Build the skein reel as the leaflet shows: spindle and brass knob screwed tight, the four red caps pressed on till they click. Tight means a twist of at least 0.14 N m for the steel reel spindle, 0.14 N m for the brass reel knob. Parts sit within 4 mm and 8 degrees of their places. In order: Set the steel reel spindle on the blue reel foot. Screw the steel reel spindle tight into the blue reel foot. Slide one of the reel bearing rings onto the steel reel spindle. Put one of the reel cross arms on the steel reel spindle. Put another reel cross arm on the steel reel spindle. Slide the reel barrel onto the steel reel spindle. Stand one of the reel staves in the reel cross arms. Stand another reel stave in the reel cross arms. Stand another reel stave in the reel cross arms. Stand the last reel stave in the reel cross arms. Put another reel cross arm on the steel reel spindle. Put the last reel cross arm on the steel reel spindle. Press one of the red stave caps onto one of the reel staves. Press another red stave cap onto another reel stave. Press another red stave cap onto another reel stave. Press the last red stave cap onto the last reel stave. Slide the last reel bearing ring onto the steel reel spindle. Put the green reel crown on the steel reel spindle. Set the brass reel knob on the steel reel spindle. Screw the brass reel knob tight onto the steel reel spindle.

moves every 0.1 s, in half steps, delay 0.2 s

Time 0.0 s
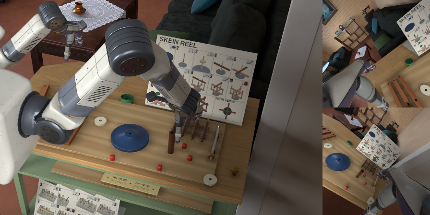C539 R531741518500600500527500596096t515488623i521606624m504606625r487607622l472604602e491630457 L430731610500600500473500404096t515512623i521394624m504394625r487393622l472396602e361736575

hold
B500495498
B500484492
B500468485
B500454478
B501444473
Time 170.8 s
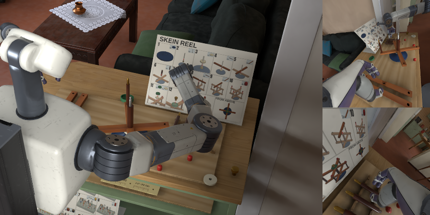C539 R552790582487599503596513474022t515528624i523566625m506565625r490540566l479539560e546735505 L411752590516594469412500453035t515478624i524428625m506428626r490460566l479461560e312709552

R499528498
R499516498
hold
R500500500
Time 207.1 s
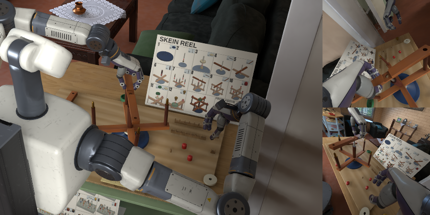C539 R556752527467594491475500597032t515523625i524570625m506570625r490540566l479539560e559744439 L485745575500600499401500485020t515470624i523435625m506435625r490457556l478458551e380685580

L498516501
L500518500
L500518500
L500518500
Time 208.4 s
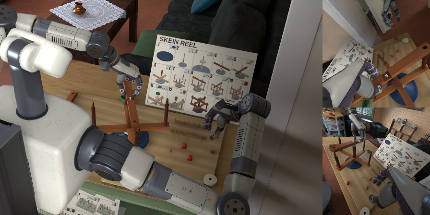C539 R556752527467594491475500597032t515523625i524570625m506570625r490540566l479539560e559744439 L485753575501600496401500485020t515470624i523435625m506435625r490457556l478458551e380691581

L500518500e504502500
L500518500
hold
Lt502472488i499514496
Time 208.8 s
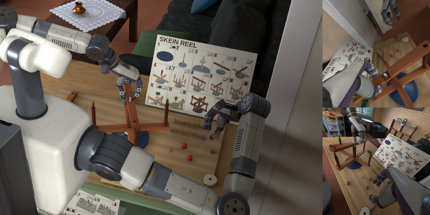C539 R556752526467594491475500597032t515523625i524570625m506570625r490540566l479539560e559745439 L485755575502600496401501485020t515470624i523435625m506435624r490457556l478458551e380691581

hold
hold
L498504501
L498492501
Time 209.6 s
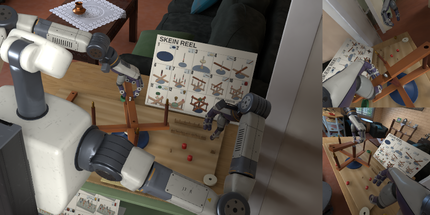C539 R556752527467594491475500597032t515523625i524570625m506570625r490540566l479539560e559745439 L485752575501600496401500485020t515470624i524435625m506435624r490457556l478458551e380690581

L500468500
L500472500
L500482500
Le499492498
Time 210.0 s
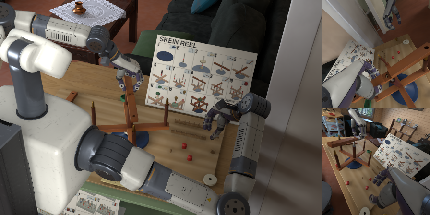C539 R556752527467594491475500597032t515523625i524570625m506570625r490540566l479539560e559745439 L485745575501600496401501485020t515470624i524435625m506435624r490457556l478458551e379688580

L500500500
hold
hold
L501502497504500500500
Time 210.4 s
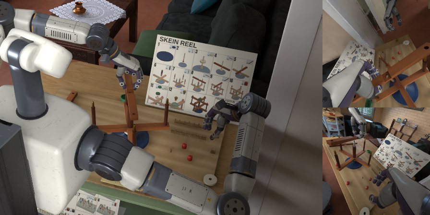C539 R556752527467594491475500597032t515523625i524570625m506570625r490540566l479539560e559744439 L485744575501600496401500485020t515470624i524435625m506435624r490457556l478458551e379687580

L500502496510500501500
L500502496
L502502499504500500500
L503510501
L500516500500500500500
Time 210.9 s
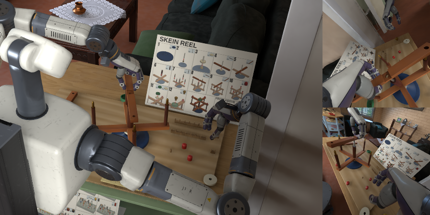C539 R556752526467594491475500597032t515523625i524570625m506570625r490540566l479539560e559744439 L485745574500600501401501485020t515470624i524435625m506435624r490457556l478458551e380685580

L500520500
L500520500
L500520500
L498518501
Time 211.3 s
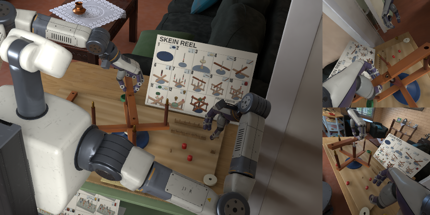C539 R556752527467594491475500597032t515523625i524570625m506570625r490540566l479539560e559744439 L486748575501600501401501485020t515470624i524435625m506435624r490457556l478458551e380687580

L498512501
hold
hold
hold
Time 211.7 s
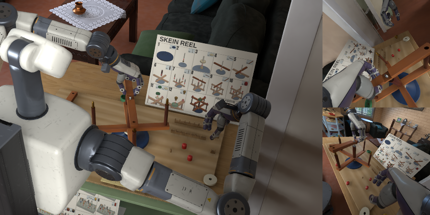C539 R556752527467594491475500597032t515523625i524570625m506570625r490540566l479539560e559744439 L485751575501600501401501485020t515470624i524435625m506435624r490457556l478458551e380688581

L502506499e502496499
L502514499e504498500
L502520499
L500520500
L500518500t504472489i497515495m500513495
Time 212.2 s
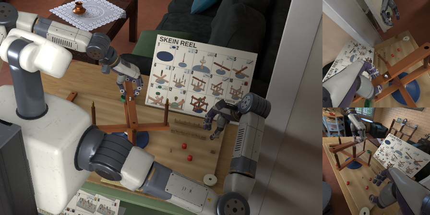C539 R556752527467594491475500597032t515523625i524570625m506570625r490540566l479539560e559744439 L486753575501600501401501485020t515470624i524435625m506435624r490457556l478458551e381688581

L500516500
L500510500
hold
hold
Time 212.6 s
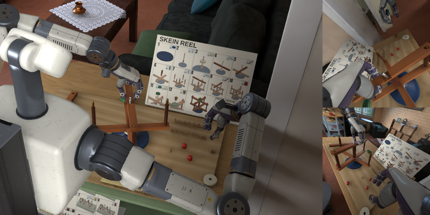C539 R556752527467594491475500597032t515523625i524570625m506570625r490540566l479539560e559744439 L486756575501600501401501485020t515470624i523435625m506435624r490457556l478458551e381690581

Lt503474491i499513496m499512496
L500500500t501488497i500506499m500505499
Lt500501500i500499500m500499500
Lt500502500i499498500m500498500
Lt500504500i499496500m500496500
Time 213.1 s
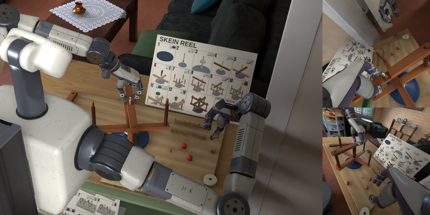C539 R556752527467594491475500597032t515523625i524570625m506570625r490540566l479539560e559744439 L486757575501600501401501485022t515471624i524434625m506434625r490457556l478458551e381690581

Lt500506500i500494500m500494500r500501502l500501502
Lt500506500i501496500m500496500r500502506l500500503
Lt500504500r500501504l500501504
Lt500501500r501503504
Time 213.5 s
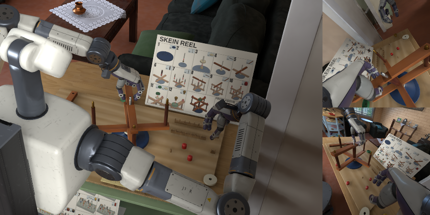C539 R556752527467594491475500597032t515523625i524570625m506570625r490540566l479539560e559744439 L486757575501600501401501485034t515477624i523428625m506428625r490458558l478459553e381690581

L500488500r500502504l501502504
L500472500
L487460505r500500502l501501503
L467460512t500499500i500501500m500501500r500499502
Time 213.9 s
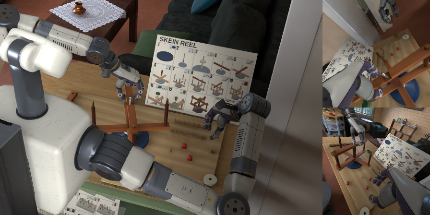C539 R556752527467594491475500597032t515523625i524570625m506570625r490540566l479539560e559744439 L486754575501600501401501485035t515478624i524428625m506428625r490461564l478461558e381689581

L438476521502504499500t501497500i500502500e433492495
L411496530502508499500t500500501i500501500l500500501
L399518537503510501500t500498500i500501500m500501500
L397534538501510502500t500501500i500499500
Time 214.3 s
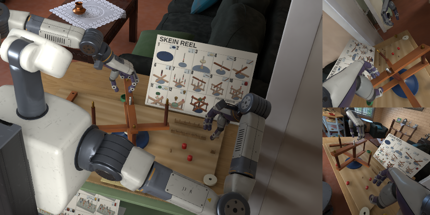C539 R556752527467594491475500597032t515523625i524570625m506570625r490540566l479539560e559745439 L475749578501600502401502488032t515477624i524430625m506429625r490460566l479461559e369688580

L400544538501510502500e409538485
L404550538501512502500t500501500
L409550538503514501500m500499500
L412554539501514502500
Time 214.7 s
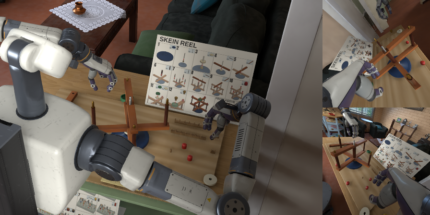C539 R556752527467594491475500597032t515523625i524570625m506570625r490540566l479539560e559744439 L455757586501600503400501495033t515477624i524429625m506430625r490460566l478461560e350696577

R500500500 L413556541500514500500
L414560542500516500500e444540474
L415564541500518500500e451536475
L417566540499520503500
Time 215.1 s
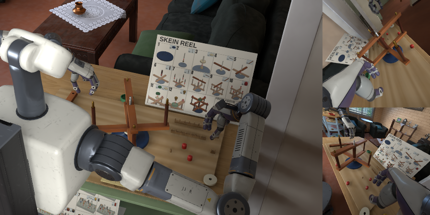C539 R556752527467594491475500597032t515523625i524570625m506570625r490540566l479539560e559744439 L437768594501600504400501505034t515477624i524429625m506429625r490460566l478461560e336705572

L422566540498520504500
L428566539497522502500
L442558531497520502500
L461546520497516502500
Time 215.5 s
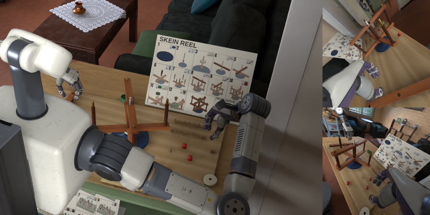C539 R556752527467594491475500597032t515523625i524570625m506570625r490540566l479539560e559744439 L422781602501600502402500519034t515477624i524429625m506429625r490460566l478461560e330713569

L481526511
L493510504
hold
L500500500
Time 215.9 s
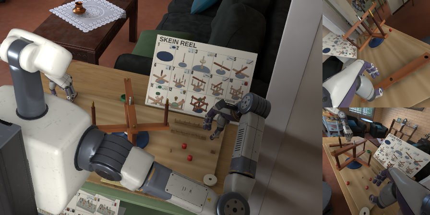C539 R556752527467594491475500597032t515523625i524570625m506570625r490540566l479539560e559744439 L416788605500600500403500526034t515477624i524429625m506429625r490460566l478461560e330716569

L500500500500502500500
hold
hold
L501514502
L501530502e511504507
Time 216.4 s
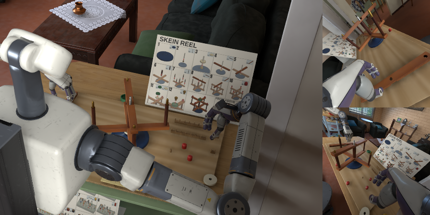C539 R556752527467594491475500597032t515523625i524570625m506570625r490540566l479539560e559744439 L416788605500600500404500527034t515477624i524429625m506429625r490460566l478461560e331716569

L501542502
L499540503
L500536500
L501528502
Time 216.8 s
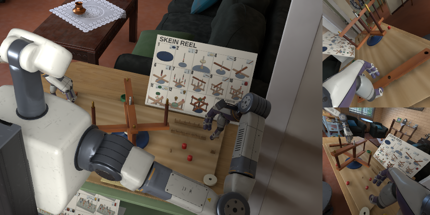C539 R556752527467594491475500597032t515523625i524570625m506570625r490540566l479539560e559744439 L416794605500600500404500526034t515477624i524429625m506429625r490460566l478461560e332718570

hold
L500506500
hold
Lt500495500i500505500m500504500
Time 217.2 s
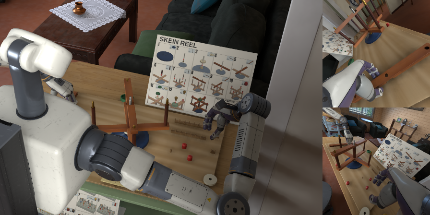C539 R556752527467594491475500597032t515523625i524570625m506570625r490540566l479539560e559744439 L416798605500600500404500527034t515477624i524429625m506429625r490460566l478461560e333720570

hold
Li500505500m500504500
Lt500496500i500505500m500505500
Lt500496500i500501500
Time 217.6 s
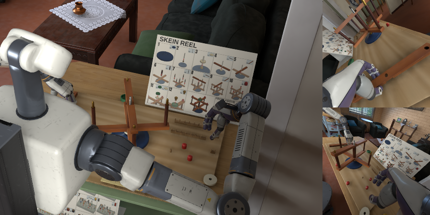C539 R556752527467594491475500597032t515523625i524570625m506570625r490540566l479539560e559744439 L416798605500600500404500526025t515473624i524433625m506433625r490460566l478461560e333720570

Lt500499500i500501500m501500500
Lt501489497i499506498m500504498r500500499l500500499
Lt502477492i498512496m499510495r500500497l501500497
Lt503470488i498516495m499514494
Lr500500497l501499497
Li498516495m499514495r500500497l501499497
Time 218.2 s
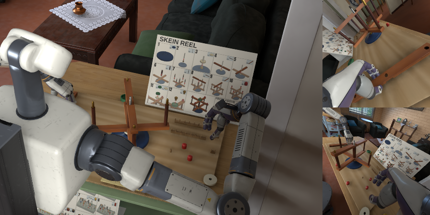C539 R556752527467594491475500597032t515523625i524570625m506570625r490540566l479539560e559744439 L416798605500600500404500526021t515470624i523435625m506435625r490460563l479461557e333720570

Lm499515494
Li498517494r500500497l500500498
hold
Lr500499497l500500498
hold
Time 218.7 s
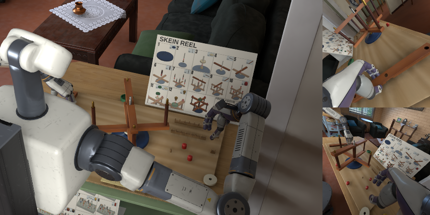C539 R556752527467594491475500597032t515523625i524570625m506570625r490540566l479539560e559744439 L416798605500600500404500526020t515470624i524435625m506435625r490460559l479460554e333720570

hold
L500484500r500499499l500499499
L502466499
L506440494502506499500
L511424487502514499500r499499499l500499499
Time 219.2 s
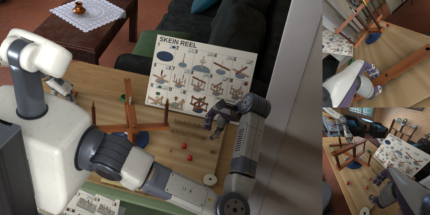C539 R556752527467594491475500597032t515523625i524570625m506570625r490540566l479539560e559744439 L416795605500600500404500526020t515470624i525435625m506435625r490459557l478459552e332718570

L521408476505526497500e498468501
L532406463504534495500e509466508
L545408454504538495500e519470512
L557414451502540496500e531470519
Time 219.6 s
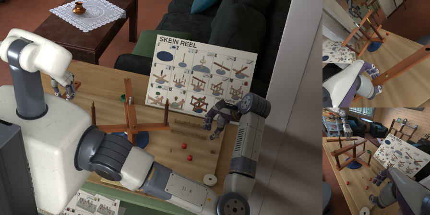C539 R556752527467594491475500597032t515523625i524570625m506570625r490540566l479539560e559744439 L420779601502600503409501541020t515470624i525435625m506435625r490458556l478458551e332713570

L565424449503540498500
L573430447503538498500
L579436444503538501500
L584440445503536501500e581470532
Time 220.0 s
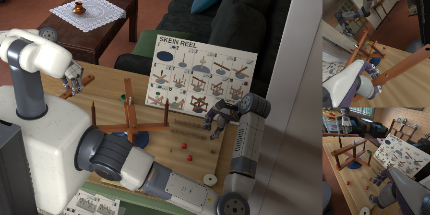C539 R556752527467594491475500597032t515523625i524570625m506570625r490540566l479539560e559744439 L433763591505600505423501564020t515470624i525435625m506435625r490458556l478458551e340707574

L589444447501536502500e591468531
L592446452501534502500e601470528
L596450455499534503500e612474524
L600456457499534503500e620478517
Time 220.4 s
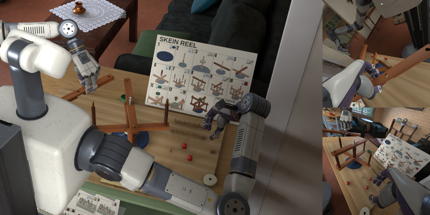C539 R556752527467594491475500597032t515523625i524570625m506570625r490540566l479539560e559745439 L450751580506600505441499581020t515470624i525435625m506435625r490458556l478458551e357702581

L602462461499534503500e627482508
L604464464499532503500e631484499
L607472469499532505500e643488488
L610480474499534505500e649494475
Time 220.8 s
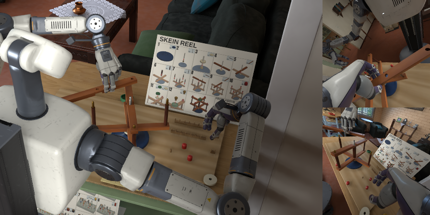C539 R556752527467594491475501597032t515523625i524570625m506570625r490540566l479539560e559744439 L470743572504600503462499592020t515470624i525435625m506435625r490458556l478458551e382698583

L605492482498532505500e648504464
L594502488498530504500e636508455
L567516492498520504500t504471488r500499500
L537524497499510503500
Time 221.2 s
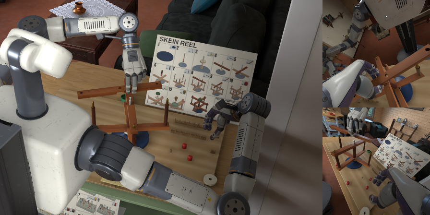C539 R556752527467594491475500597032t515523625i524570625m506570625r490540566l479539560e559744439 L491741568501600501483499599020t515470624i525435625m506435625r490458556l478458551e411698576

L514518501
hold
hold
L500500500
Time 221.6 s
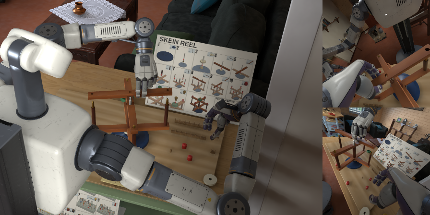C539 R556752527467594491475500597032t515523625i524570625m506570625r490540566l479539560e559744439 L496744568500600500488500599020t515470624i525435625m506435625r490457556l478458551e419700573

hold
L500504500
L500510500498500504500
L500514500
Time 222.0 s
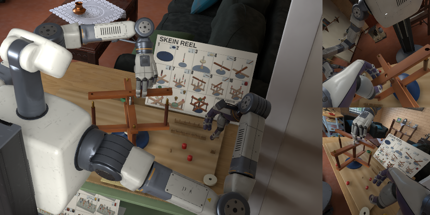C539 R556752527467594491475500597032t515523625i524570625m506570625r490540566l479539560e559744439 L496744568500600501487499599020t515470624i525435625m506435625r490457556l478458551e419700573

L503518501498500504500
L501518502
L500520500499500503500
L500520500
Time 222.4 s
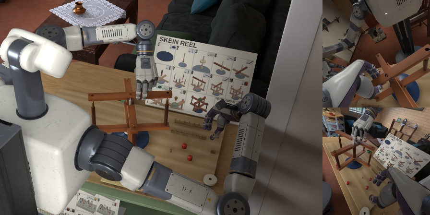C539 R556752527467594491475500597032t515523625i524570625m506570625r490540566l479539560e559744439 L496748568498600499487501599020t515470624i525435625m506435625r490457556l478458551e421702572

L500520500
L500514500
L500508500
L500502500
